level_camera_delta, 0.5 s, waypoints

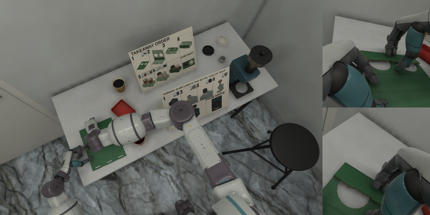R -382 1225 298, -2 100 3, -44 -3 89, 49, tips 21 24 153, 30 91 155, 5 96 155. L -419 1232 165, 66 66 35, 46 2 -89, 21, tips 26 -29 153, 25 -86 154, 8 -54 92. Base. Camera 2030, 1 94 35, 100 -1 0

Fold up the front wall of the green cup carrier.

R499507498496500498495t500500500i500500499m501492498 L502516500497500500506t495504501i497496501m500500500 B500500500
